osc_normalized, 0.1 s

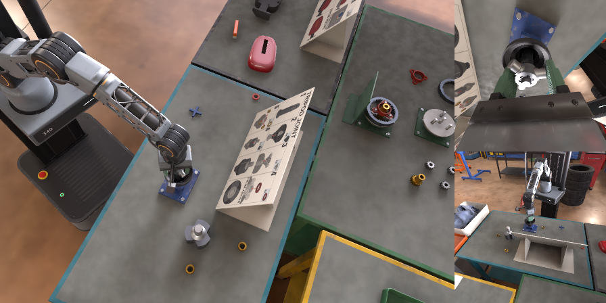R 611 138 127, 0 0 -100, -64 -76 0, 54. Base. Camera 951 -136 1150, -23 38 -90, 74 66 9

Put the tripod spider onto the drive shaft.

[0.000, 0.000, 0.000, 0.000, 0.000, 0.000, -0.46, 0.000, 0.000, 0.000]
